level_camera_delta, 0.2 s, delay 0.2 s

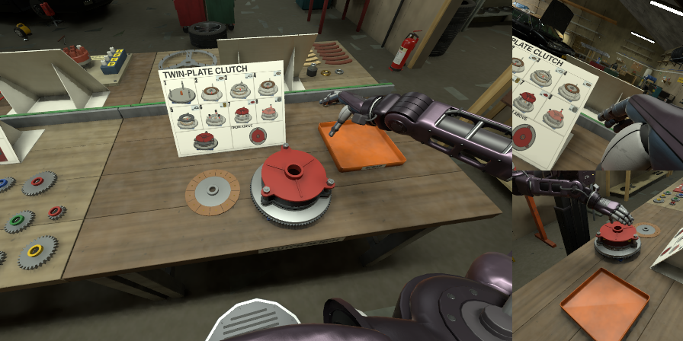R 197 360 468, -40 87 29, -14 -37 92, 81, tips 13 -10 103, 18 89 104, 3 90 105, -11 90 102, -24 88 86. Base. Head -13 52. Camera 1447, 0 79 62, 100 0 0

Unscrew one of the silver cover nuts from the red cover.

R432514485482465460500t500500500i500500500m500500500r500500500 B500500500
